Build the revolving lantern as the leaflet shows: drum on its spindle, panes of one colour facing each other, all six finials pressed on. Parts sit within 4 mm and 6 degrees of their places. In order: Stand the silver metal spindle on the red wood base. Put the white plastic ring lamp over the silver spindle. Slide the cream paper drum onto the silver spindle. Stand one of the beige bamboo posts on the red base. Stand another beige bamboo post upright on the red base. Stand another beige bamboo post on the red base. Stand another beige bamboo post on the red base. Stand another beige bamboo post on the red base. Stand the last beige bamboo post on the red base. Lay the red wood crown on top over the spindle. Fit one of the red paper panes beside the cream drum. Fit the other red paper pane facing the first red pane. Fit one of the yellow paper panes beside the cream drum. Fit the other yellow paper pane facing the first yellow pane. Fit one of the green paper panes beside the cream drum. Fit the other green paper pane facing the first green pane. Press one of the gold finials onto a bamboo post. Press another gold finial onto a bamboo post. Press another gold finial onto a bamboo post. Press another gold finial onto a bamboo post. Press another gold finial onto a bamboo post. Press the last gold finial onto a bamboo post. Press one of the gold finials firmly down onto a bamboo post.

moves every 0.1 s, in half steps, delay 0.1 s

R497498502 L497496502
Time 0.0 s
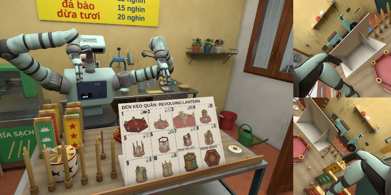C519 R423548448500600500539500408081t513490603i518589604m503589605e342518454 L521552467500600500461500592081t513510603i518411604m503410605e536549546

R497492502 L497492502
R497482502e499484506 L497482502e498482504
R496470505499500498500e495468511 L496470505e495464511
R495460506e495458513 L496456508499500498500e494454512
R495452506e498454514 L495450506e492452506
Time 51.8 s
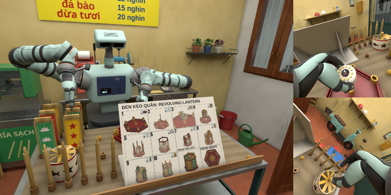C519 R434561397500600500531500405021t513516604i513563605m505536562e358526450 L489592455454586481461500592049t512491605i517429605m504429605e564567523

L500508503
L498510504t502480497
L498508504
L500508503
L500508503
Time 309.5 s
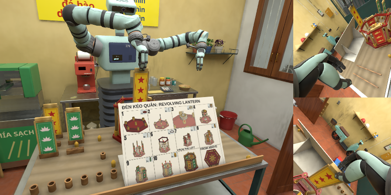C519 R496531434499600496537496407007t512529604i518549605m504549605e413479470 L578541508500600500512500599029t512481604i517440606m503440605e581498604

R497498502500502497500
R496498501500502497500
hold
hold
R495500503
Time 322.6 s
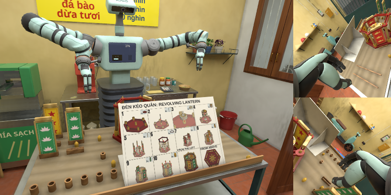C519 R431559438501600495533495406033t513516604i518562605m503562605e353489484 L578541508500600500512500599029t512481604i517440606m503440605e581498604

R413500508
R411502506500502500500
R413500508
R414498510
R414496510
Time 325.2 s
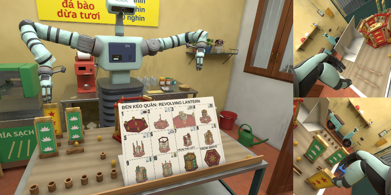C519 R388573441501600495531495405035t512516604i518563605m503563606e334494511 L577541509500600500512500599029t512481604i517440606m503440605e581498604

R501508504
R501506504i499499500
R500506503
R500508503
R500510503
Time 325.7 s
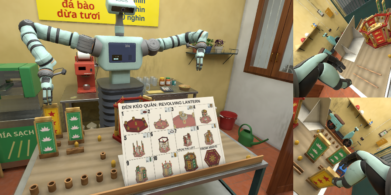C519 R388576442501600495531495405034t512516604i517562605m503563606e334494509 L577541508500600500512500599029t512481604i517440606m503440605e581498604

R500510503m500499500
R500508503t500501500
R498506501
R498504501
hold
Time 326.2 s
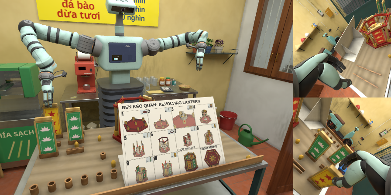C519 R388579442501600495531495405033t513516604i517562605m503562606e335494507 L577541508500600500512500599029t512481604i517440606m503440605e581498604

hold
R500496503
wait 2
Rt500504500i500495500m500494500
hold
Rt500504500m500494500
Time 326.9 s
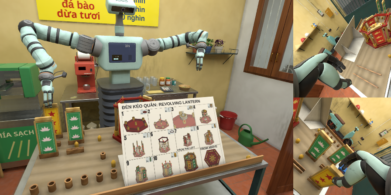C519 R388579442501600495531495405026t513519604i517558605m503557606e335494508 L577541508500600500512500599029t512481604i517440606m503440605e581498604

Rt500504500i500495500m500494500
Rm500494500
Rt500504500i500495500m500494499
Rt500504500i500495500m500494499
Rt500504500i500495500m500494500
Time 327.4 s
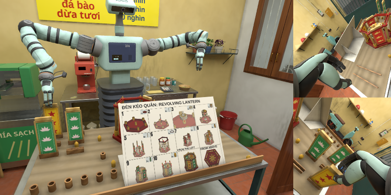C519 R388579442501600495531495405015t513524604i517552605m503549605e335494508 L577541508500600500512500599029t512481604i517440606m503440605e581498604

Rt500504500i500495500
Rt500499500i500495500m501500500
Ri500495500
Ri500495500m500501499
Rt500503500i500497500m500499500
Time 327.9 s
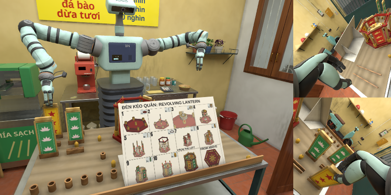C519 R388579442501600495531495405011t513523605i517546606m504548605e335494508 L577541508500600500512500599029t512481604i517440606m503440605e581498604

Rt500508498i500498498m500498499
Rt501512497i500496497m500496499
Rt501513497i500494497
Rt501511497i500493497
R498492501m500496498
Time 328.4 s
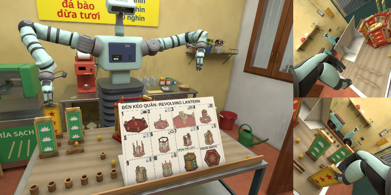C519 R388579442501600495531495405008t513526604i518547605m503547605e335494508 L577541508500600500512500599029t512481604i517440606m503440605e581498604

R500484500i499492497
R500474500
R498466501
R500456503
R502450503
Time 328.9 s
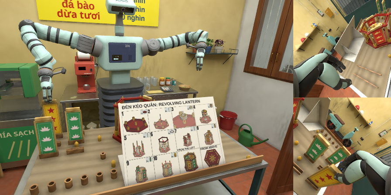C519 R388572442501600495531495405008t513526604i517546605m503547605e333494512 L577541508500600500512500599029t512481604i517440606m503440605e581498604

R512444506
R521442509
R534446513
R548452515503502500500
R554454518
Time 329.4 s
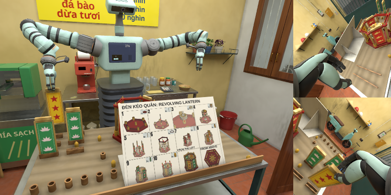C519 R395558445501600496531496405008t513526604i517546605m503547605e333492514 L577541509500600500512500599029t512481604i517440606m503440605e581498604

R555450520500500500500
R554448518
R553450516
R550452516
R550450516
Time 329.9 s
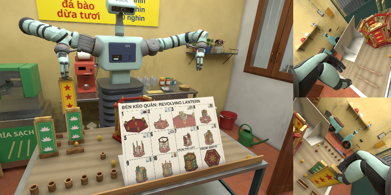C519 R412543450501600496530496405008t513526604i517546605m503547605e336490507 L577541509500600500512500599029t512481604i517440606m503440605e581498604

R552450515
R555452515e530476459
R556450517
R554448518
R554454521502500499500
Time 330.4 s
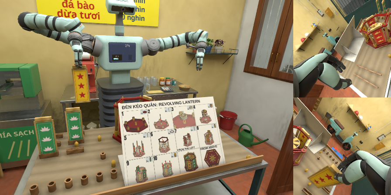C519 R426531454501600496530496405007t513526604i517546605m503546605e345484496 L578541508500600500512500599029t512481604i517440606m503440605e581498604

R555458522
R558466523
R563478524e558466464
R566488527
R567496529
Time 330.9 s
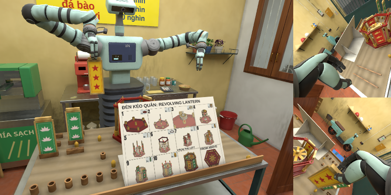C519 R445524461501600496530496405007t513526604i517546605m503546605e360476486 L578541508500600500512500599029t512481604i517440606m503440605e581498604

R567496529
R565498525
R566500524
R565500525
R563502527
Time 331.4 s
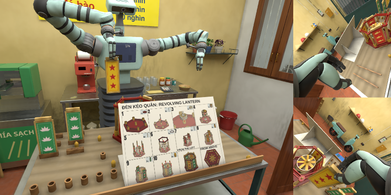C519 R462525468501600496530496405007t513526604i517546605m503546605e381470478 L578541508500600500512500599029t512481604i517440606m503440605e581498604

R564500528
R561500528
R555502522
R543506516
R528512512
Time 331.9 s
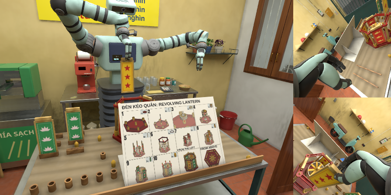C519 R480526475501600496530496405007t513526604i517546605m503546605e401467476 L578541509500600500512500599029t512481604i517440606m503440605e581498604

R516514508
R509512506
R503508505
hold
hold
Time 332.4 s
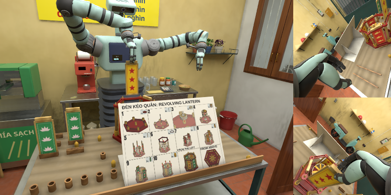C519 R482529476501600496530496405007t513526604i517546605m503546605e405468475 L578541509500600500512500599029t512481604i517440606m503440605e581498604

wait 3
R496496501
R494496502
R494498502
R496498501
hold
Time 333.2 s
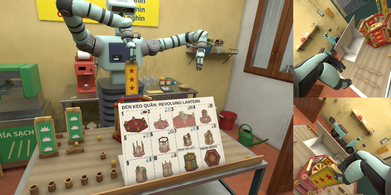C519 R482529476501600496530496405007t513526604i517546605m503546605e405468475 L578541509500600500512500599029t512481604i517440606m503440605e581498604

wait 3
R496500501501498502500
R497502500t500510497i500494498
R499504498
R500504497501500502500
R499502498
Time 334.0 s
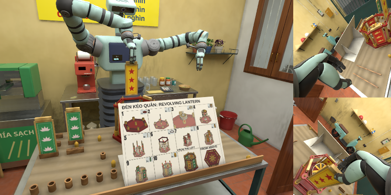C519 R482531475500600497531498405007t513526604i518546605m503546605e406469475 L578541509500600500512500599029t512481604i517440606m503440605e581498604

R498502501501498502500
R497502500
hold
R497498500
hold
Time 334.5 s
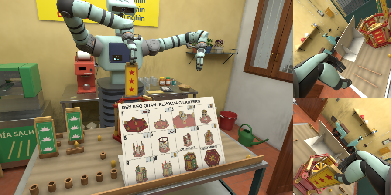C519 R483531474499600498532498405007t513526604i518546605m503547605e406470475 L578541509500600500512500599029t512481604i517440606m503440605e581498604

R497500502
R497502502
R496506501
R496508501
R496508501
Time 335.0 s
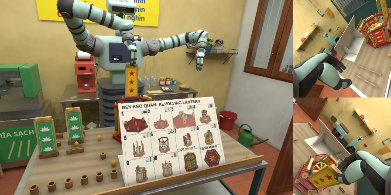C519 R482533474499600498532498405007t513526604i518546605m503547605e406470474 L578541509500600500512500599029t512481604i517440606m503440605e581498604

R496508501
R497508502
R497508502
R497508502
R497510502
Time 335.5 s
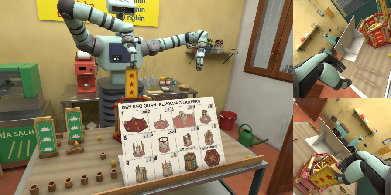C519 R482537475499600498532498405007t513526604i518546605m503546605e407472473 L578541509500600500512500599029t512481604i517440606m503440605e581498604

R497510502
R497508502
R498508501
R498508501
R497508502
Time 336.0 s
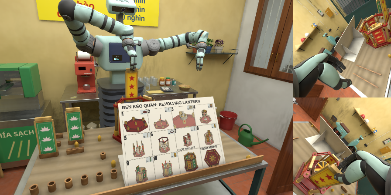C519 R483539475499600498532498405007t513526604i518546605m503546605e408473472 L578541509500600500512500599029t512481604i517440606m503440605e581498604

R495508503
R494508502
R496510501
R496510501
R496508501
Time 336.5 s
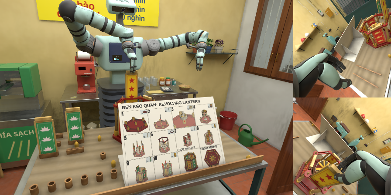C519 R482543475499600498532498405007t513526604i518546605m503546605e409475472 L578541509500600500512500599029t512481604i517440606m503440605e581498604

R496508501
R497508502
R497508502
R497508502
R497510502
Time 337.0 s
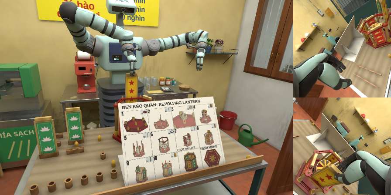C519 R482546475499600498532498405007t513526604i518546605m503546605e410476471 L578541509500600500512500599029t512481604i517440606m503440605e581498604

R497510502
R497508500i499493497m501495498
R497508500
R496508501
R497506502
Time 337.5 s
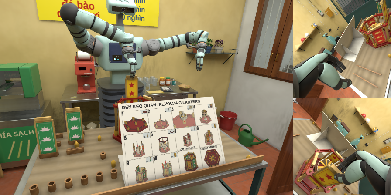C519 R482549474499600498532498405007t513526604i517546605m504546605e411478470 L578541508500600500512500599029t512481604i517440606m503440605e581498604

R497508502
R497508500
R497508500
R498508501
R497508502
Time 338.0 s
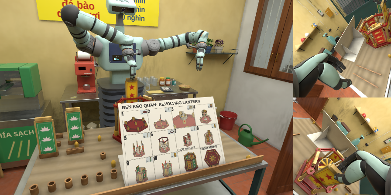C519 R483552474499600498532498405007t513526604i517546605m504546605e412480469 L578541509500600500512500599029t512481604i517440606m503440605e581498604

R497510502
R497510502
R497508502
R495508503
R495510503
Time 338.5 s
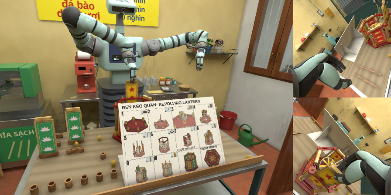C519 R482555475499600498532498405007t513526604i517546605m504546605e413481469 L578541509500600500512500599029t512481604i517440606m503440605e581498604

R496508501
R496508501
R497508502
R497508502
R497508500
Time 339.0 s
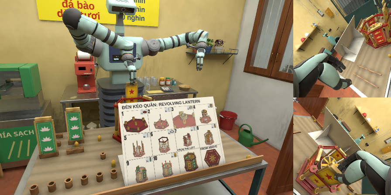C519 R482558475499600498532498405007t513526604i517546605m504546605e414483468 L578541509500600500512500599029t512481604i517440606m503440605e581498604

R498508501
R497510502
R496510501
R496508501
R496508501t501511497i500494498m500497498
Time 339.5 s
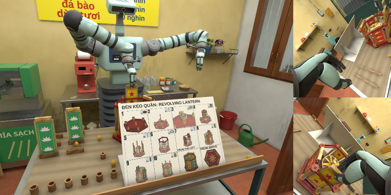C519 R482562475499600498532498405007t513526604i517546605m504546605e415485468 L578541509500600500512500599029t512481604i517440606m503440605e581498604

R497508500
R497506500
R498506501
R497508502
R497510502
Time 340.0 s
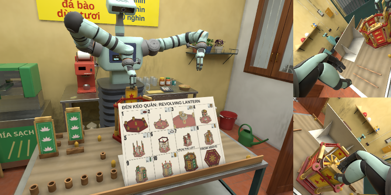C519 R482565474499600498532498405007t513526604i518546605m504546605e416487467 L578541509500600500512500599029t512481604i517440606m503440605e581498604

R498510501
R497510500
R496508501
R497508502
R498508501
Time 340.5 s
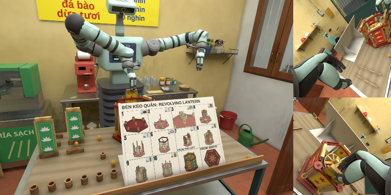C519 R482568474499600498532498405007t513526604i518546605m504546605e417489467 L578541508500600500512500599029t512481604i517440606m503440605e581498604

R498508501
R498506501
R498504501
R497502502
R497500502t502511497
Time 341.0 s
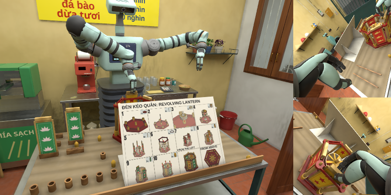C519 R483570474499600498532498405007t513526604i518546605m504546605e418491466 L578541509500600500512500599029t512481604i517440606m503440605e581498604

hold
hold
hold
R497498502
R494502502
R494504502
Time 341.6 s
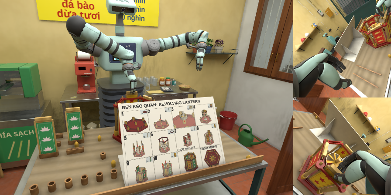C519 R483571474499600498532498405007t513526604i518546605m504546605e418491466 L578541509500600500512500599029t512481604i517440606m503440605e581498604

R496502501499502498500
R496502501
R497504502
R497504502
R497504502
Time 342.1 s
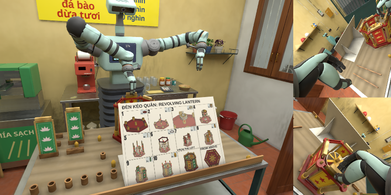C519 R482572474500600497531498405007t513526604i518546605m504546604e418492466 L578541509500600500512500599029t512481604i517440606m503440605e581498604

R497504502
R496504501
R496504501
R497504502
R498504501
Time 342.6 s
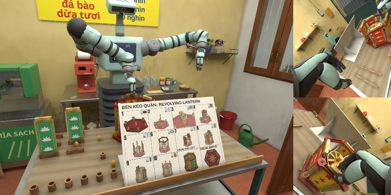C519 R482574475499600497531498405007t513526604i518546605m504546604e419493466 L578541509500600500512500599029t512481604i517440606m503440605e581498604

R498506501
R497506502
R497504502
R497496502
hold
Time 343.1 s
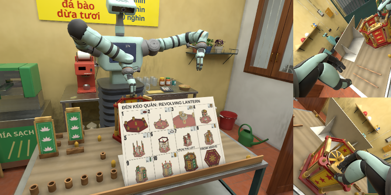C519 R482576475500600497531498405007t513526604i518546605m504546604e419494466 L578541509500600500512500599029t512481604i517440606m503440605e581498604

R497498500
hold
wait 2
Rt501507498i499496498m500498499
Rt500502500i500499500m500499500
Rt500499500i500501500m500501500
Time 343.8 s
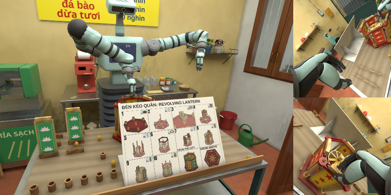C519 R482575475500600497531498405010t513525605i518547605m504547605e419494466 L578541509500600500512500599029t512481604i517440606m503440605e581498604

Rt500498500i500501500m500501500
Rt500498500i500502500m500502500
Rt500498500i500503500m500503500
Rt500497500i500503500m500503500
Rt500499500i500505500m500505500
Rt500501500i500505500
Rt500502500
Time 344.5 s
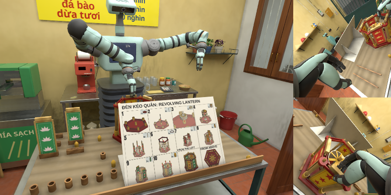C519 R482576475500600497531498405018t513522605i518553605m504553605e419494466 L578541509500600500512500599029t512481604i517440606m503440605e581498604

Rt500499500i500505500m499505501
Rt500496500i500506500m499506501
hold
Rm500503500
hold
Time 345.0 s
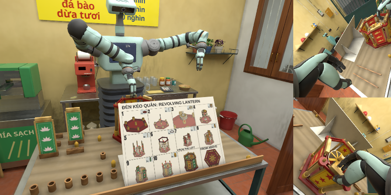C519 R482575474500600497531498405027t513520605i518560605m503559606e419494466 L578541509500600500512500599029t512481604i517440606m503440605e581498604

hold
R497494502t500499500m500501500
R496482501
R496466501t500498500i500501500m500502500
R496452501
R492444499t500498500i500502500m500502500
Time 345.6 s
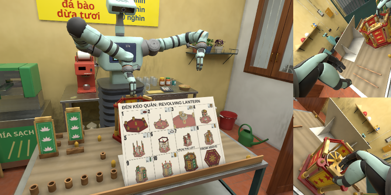C519 R482571474500600497531498405030t513518605i518560605m503561605e417489467 L578541508500600500512500599029t512481604i517440606m503440605e581498604

R480444492500500503500
R467452482499500506500
R452470470499500508500t500499500
R439488462497500510500
R432494455495500511500
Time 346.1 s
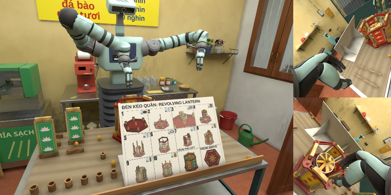C519 R472559468494600496532498405033t512517605i518562605m503562606e404481468 L578541509500600500512500599029t512481604i517440606m503440605e581498604

R426496452495500511500
R424498456496500512500
R426500457495500513500
R424498456494500512500
R426496454495500511500
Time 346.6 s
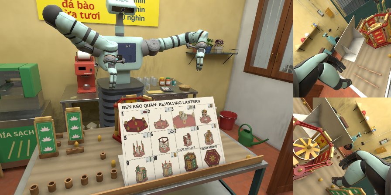C519 R454559455485598492532497405033t512516605i518562605m503562606e386480471 L578541508500600500512500599029t512481604i517440606m503440605e581498604

R427498456496500512500
R427498456495500513500
R426498454494500512500
R426500454494500512500
R429500455495500511500
